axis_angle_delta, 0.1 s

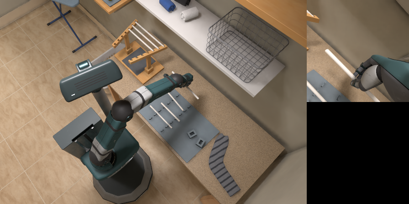R 50 650 278, 0 0 -100, 1 100 0, 8, tips 15 36 125, 21 59 125, 4 58 126. Base. Camera 445 71 1531, -32 26 -91, 67 74 -3

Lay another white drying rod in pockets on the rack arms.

position: -0.1 0.0 0.0; rotation: 0.03 -0.31 0.95 0.1; gripper: 0.0; thumb: -0.1 0.8 -0.2; index: 0.0 -0.4 -0.2; middle: 0.0 -0.4 -0.1
base: -3.3 0.0 0.0
